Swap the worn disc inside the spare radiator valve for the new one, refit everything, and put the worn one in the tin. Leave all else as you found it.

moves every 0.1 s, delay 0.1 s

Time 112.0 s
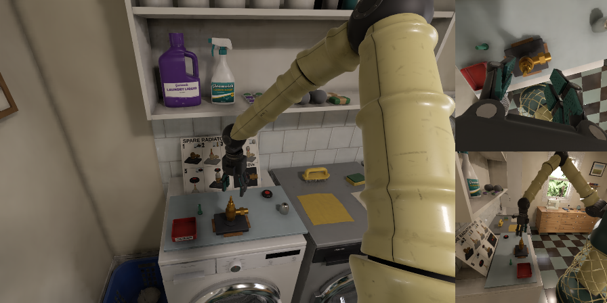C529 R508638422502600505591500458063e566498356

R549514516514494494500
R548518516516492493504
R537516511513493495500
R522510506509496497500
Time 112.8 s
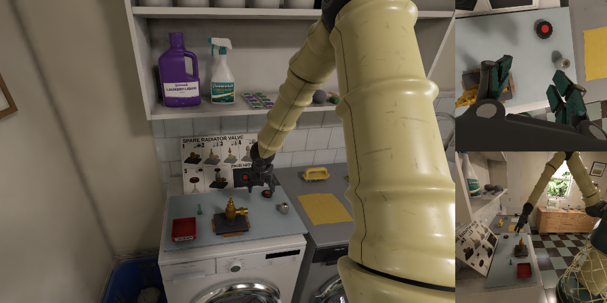C529 R536648431510593535596501471073e551491351

R512505504505498498500e471501501
R512506503505497498503e486503503
R513507502505497498500e515506506
R515508503505498498500e542509508
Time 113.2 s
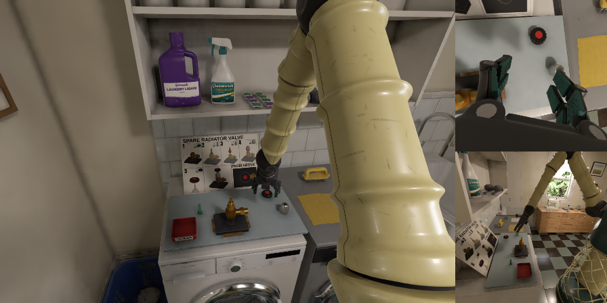C529 R542651433511590542597500475076e542491352

R516508505506498499500e555512508
R515509506506497499500e553514507
R513508505506497499500e545515506
R515508504506497499500e541516505
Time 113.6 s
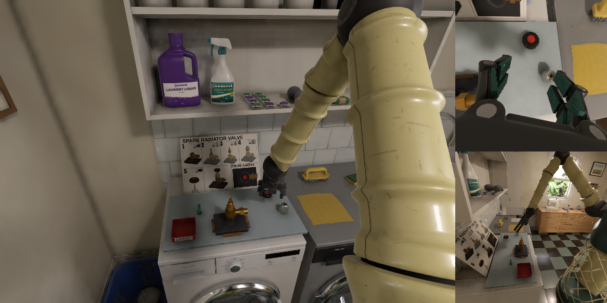C529 R548655435511586550598500479076e560496355

R525514507509496498500e549524506
R536522511512495498500e557534508
R536523511510496499500e560537505
R528518508507497499500e553532501
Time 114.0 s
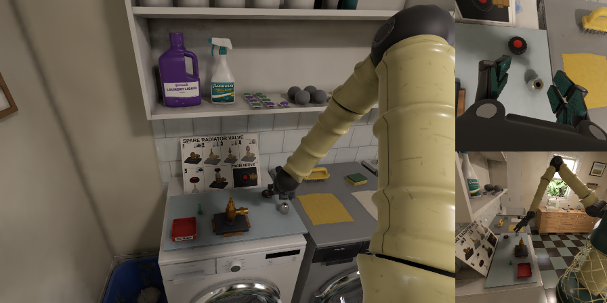C529 R560662439509578562599500485076e581506358

R515509504505498499500e532519499
R504502500
hold
hold
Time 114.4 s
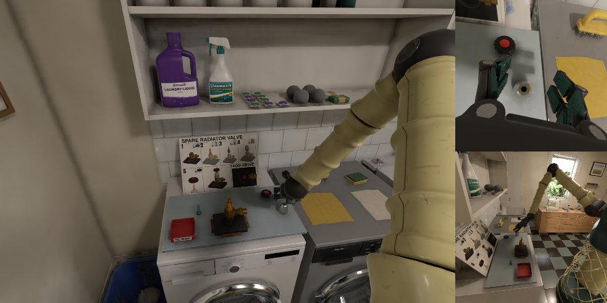C529 R564666439508575566599500487076e593515357

hold
hold
R500500499
R501501500
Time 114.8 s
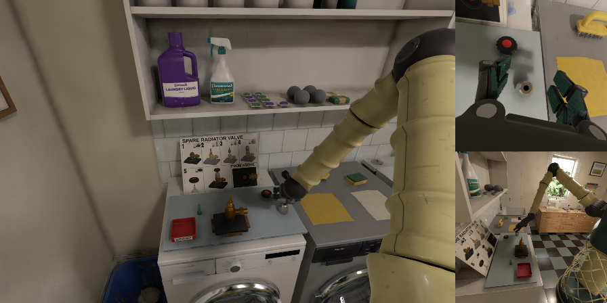C529 R565665440509574566599499487076e595515358

R503502501
hold
R499499499
R497498498500500500500
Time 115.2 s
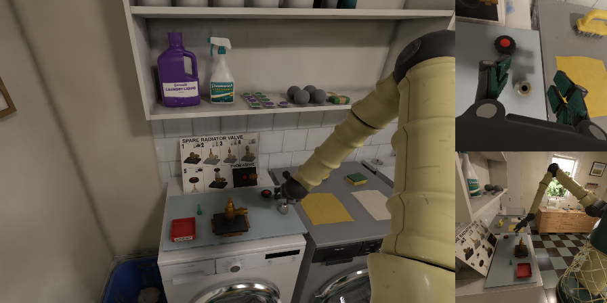C529 R566666440509575566599500487076e595516357

R497505498
R498515499
R500524500
R501527501e505524512
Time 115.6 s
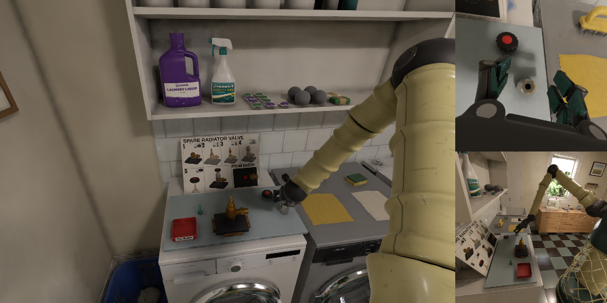C529 R566670440509574566599500487076e597519360

R499522500
R498513499
R498506497
hold
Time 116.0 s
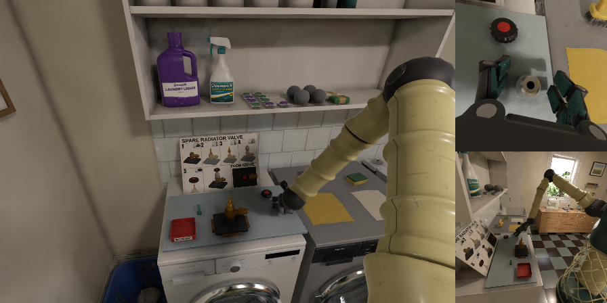C529 R565679440509575566599500487076e597527363

hold
R499499500500500500460
R500500501500500500460
R501501500500500500460
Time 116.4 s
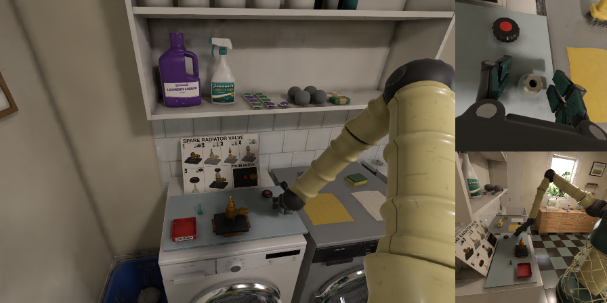C529 R566679440509574566599500487064e599528364

R501500500500500500460
R500500499500500500490
R499500499500500500490
R499500499500500500490
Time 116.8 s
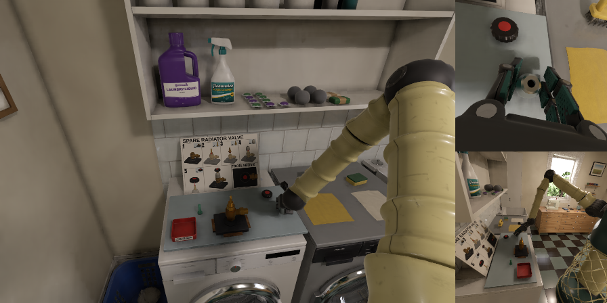C529 R566679440509574566599500487041e599528364

hold
hold
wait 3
R496487499500499500500
R491474497
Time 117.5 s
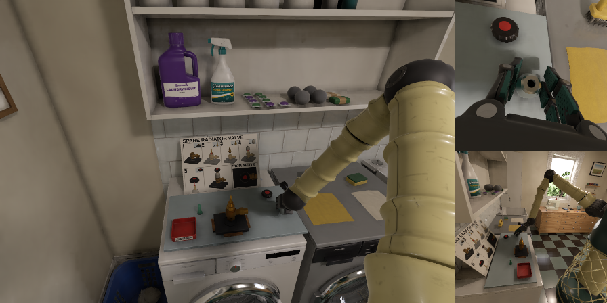C529 R565679440509574566599500487041e599528364

R478463493500497500500e482466489
R465459489500494500500e475462488
R456458487500493500500
R452461485500492499500
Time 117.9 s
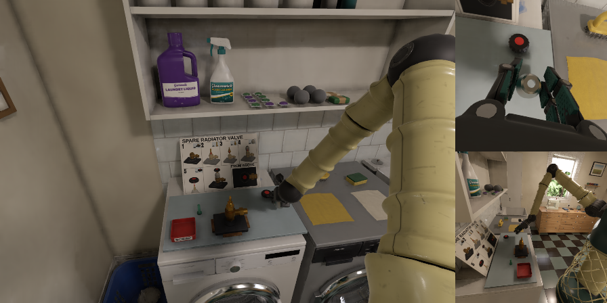C529 R556665437505574567600500493041e591515359

R452463485500491499500
R452465486500490500500e473470485
R452469487499490501500e472472485
R450470486499490501500e471473485
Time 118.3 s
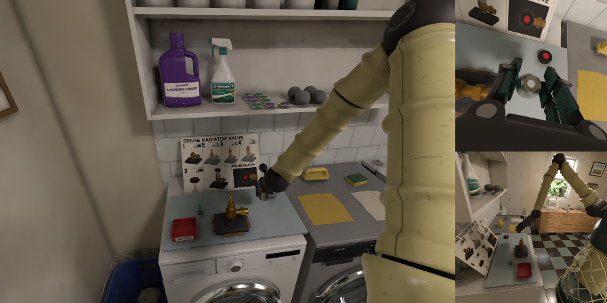C529 R536649431496574567600499506041e581500353

R448471484500491500500
R448472484501492500500
R453481486500493500500
R461491488499495500500e472491495
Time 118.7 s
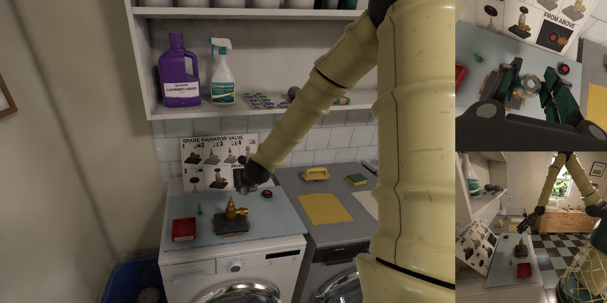C529 R513636425487574566598500519041e567489347

R475502493500497501500e483500503
R489509497e497507509
R497507499e504507508
Re503503503
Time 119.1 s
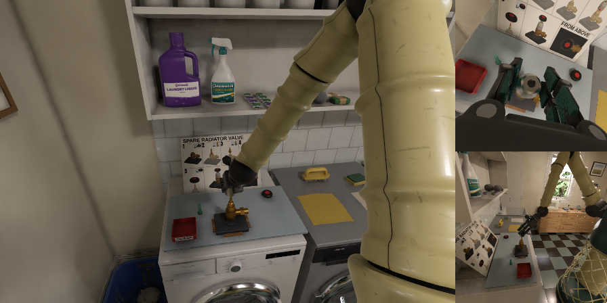C529 R502636422484574565597500524041e559488348

hold
hold
hold
hold
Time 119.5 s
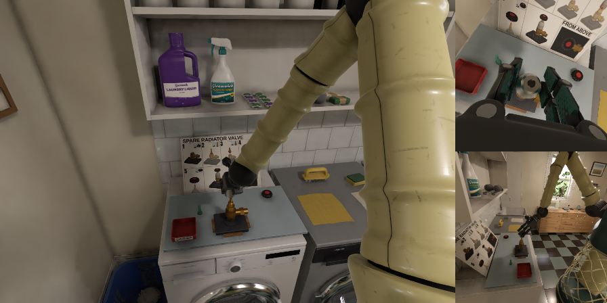C529 R501637422483574565597500524041e559489349

R501500501
R502501501
hold
hold
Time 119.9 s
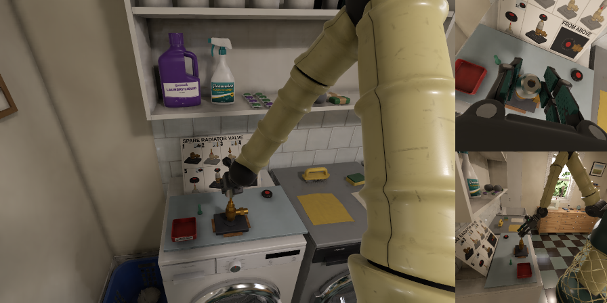C529 R502637422483574565597500524041e559489349

R500499500
hold
R499501500
R499509499
R500519499
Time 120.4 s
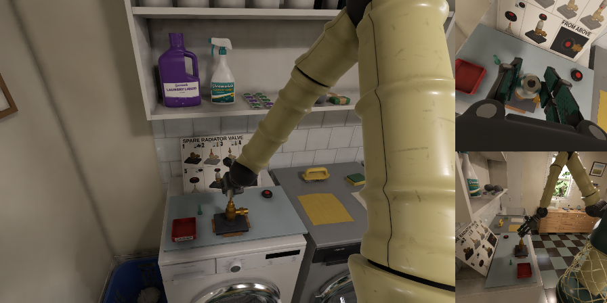C529 R502637422484574565597500524041e560490349

R500525500
R500526500
R500520499
R500513499
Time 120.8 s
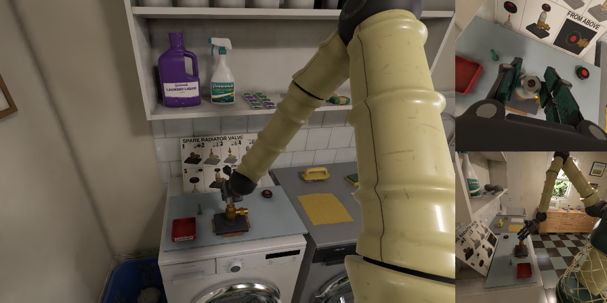C529 R502647422484574565597500524041e562498357

R500505499
hold
R499500499
hold
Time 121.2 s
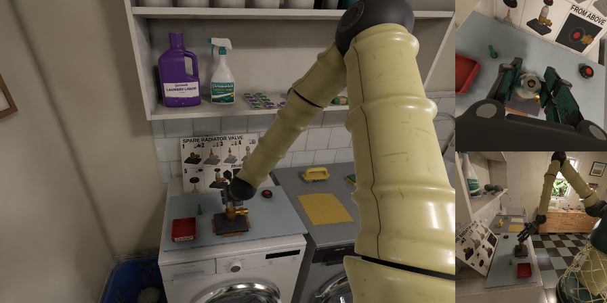C529 R502651422484574565597500524041e563502360

hold
hold
hold
R499498499
hold
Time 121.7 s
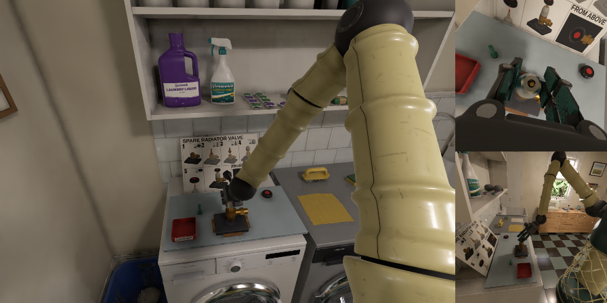C529 R502651422484574565597500524041e563502360

hold
hold
R500498500
R500496500
hold
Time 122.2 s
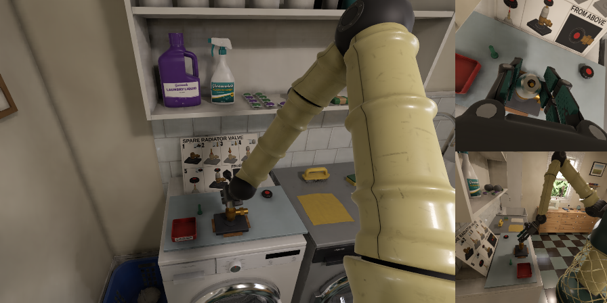C529 R502650422483574565597500524041e563502360

R500499498
R500504498
R500508499e496505505
R500510500e496507506
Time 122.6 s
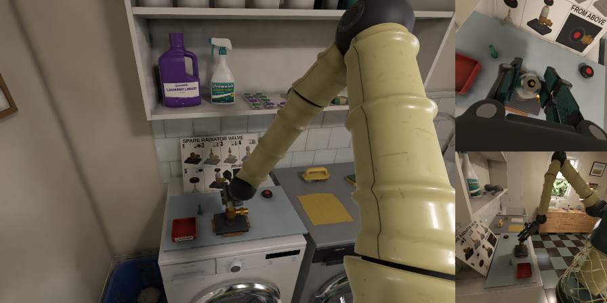C529 R502651422484574565597500524041e563502360

R499509500e499508506
R499505500e501505504
Re501504503
hold
